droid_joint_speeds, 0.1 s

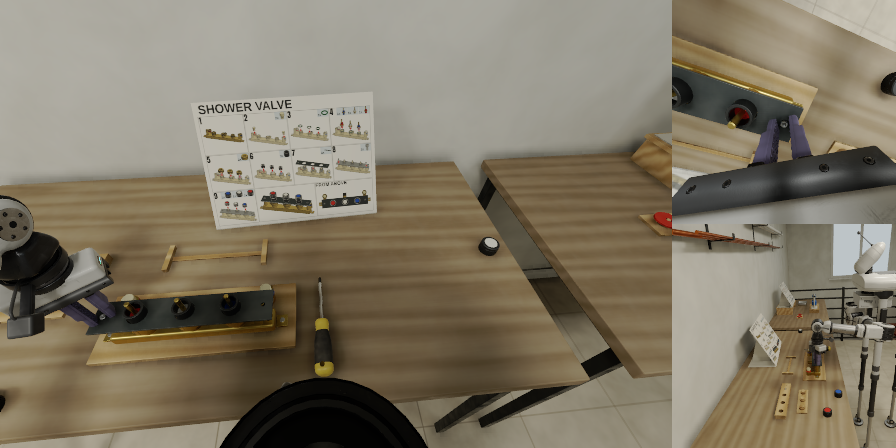R joints -110 93 81 113 84 97 145, 511 366 97, 2 1 -100, -53 85 0, 16. Torso joints 586. Base. Head -6 47. Camera 249 -8 557, 68 -7 -73, -10 -100 0

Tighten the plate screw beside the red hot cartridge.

[0.00, 0.05, 0.04, 0.00, -0.02, -0.04, -1.17, 0.86, 0.000, 0.000, 0.000, 0.00, 0.00, 0.00]
